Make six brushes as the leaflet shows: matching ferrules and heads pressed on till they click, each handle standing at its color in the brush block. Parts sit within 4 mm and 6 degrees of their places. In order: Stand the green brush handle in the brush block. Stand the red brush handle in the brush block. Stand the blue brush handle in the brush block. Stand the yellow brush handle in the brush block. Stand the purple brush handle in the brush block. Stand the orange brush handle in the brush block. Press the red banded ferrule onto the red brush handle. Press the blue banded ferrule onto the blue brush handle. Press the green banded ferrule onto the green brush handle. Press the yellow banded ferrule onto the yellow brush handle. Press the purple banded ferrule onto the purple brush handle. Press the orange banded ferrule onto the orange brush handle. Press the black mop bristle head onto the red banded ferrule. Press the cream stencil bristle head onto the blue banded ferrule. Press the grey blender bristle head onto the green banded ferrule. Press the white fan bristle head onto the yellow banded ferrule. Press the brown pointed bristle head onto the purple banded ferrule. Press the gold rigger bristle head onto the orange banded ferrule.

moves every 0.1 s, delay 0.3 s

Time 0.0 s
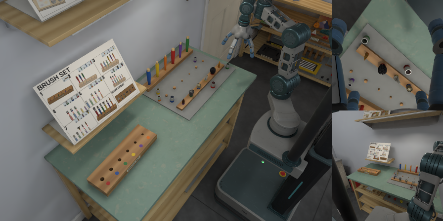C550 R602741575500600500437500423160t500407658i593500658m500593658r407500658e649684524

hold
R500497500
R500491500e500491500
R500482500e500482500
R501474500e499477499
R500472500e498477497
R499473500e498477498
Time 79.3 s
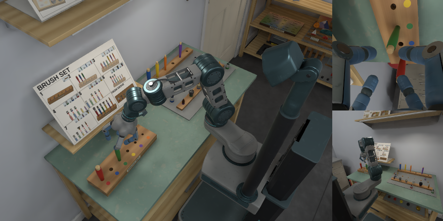C550 R452742422462593498494495400056t500463657i537500657m500538658r463500658e542669449

R529498536501509498500
R529498534501509499500
R529498533501509499500
R529498533501509498500
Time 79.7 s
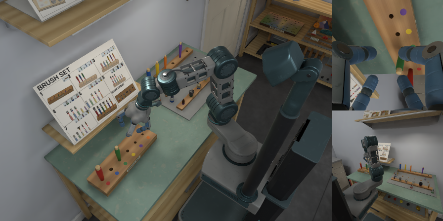C550 R464741438464593503481496402056t500463657i537500657m500538658r463500658e555667456

R528498534501509498500
R528499535501510499500
R529499535501510499500
R530499534501509499500
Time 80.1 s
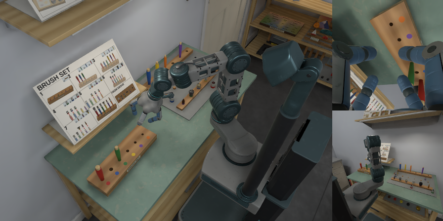C550 R476740452466593509468497405056t500463657i537500657m500538658r463500658e568666461

R529498534501509499500
R528497535501509498500
R526497536501509498500
R520498536501509499500
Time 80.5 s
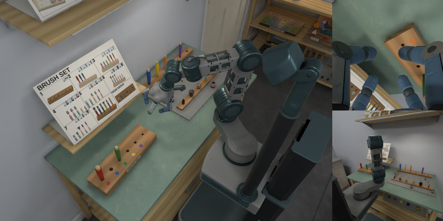C550 R489740468468594514455498411056t500463657i537500657m500538658r463500658e580667464

R514499536500510499500
R505500538500509499500e495497501
R497500541500509499500
R491500543500509500500
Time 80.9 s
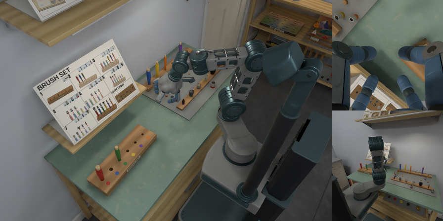C550 R498739483472594519443499418056t500463657i537500657m500538658r463500658e587667464

R486501543500509500500
R485502542500509500500
R486502543500509500500
R485502543500509500500
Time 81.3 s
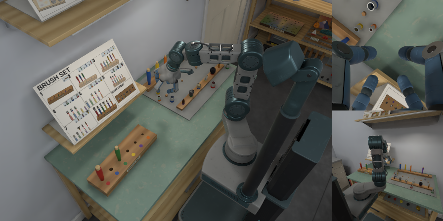C550 R495739501475595522433500426056t500463657i537500657m500538658r463500658e578666465

R484502543500509500500
R484502544501509500500
R484503544501509500500
R483503543501509500500
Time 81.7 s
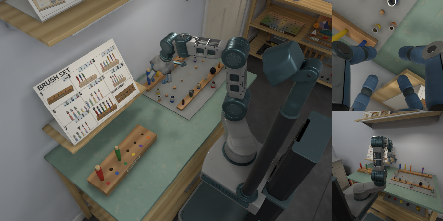C550 R489740520479595523424499435056t500463657i537500657m500538658r463500658e565668471

R484504540500508500500
R484508535500507500500
R485513530
R487515522501502501500
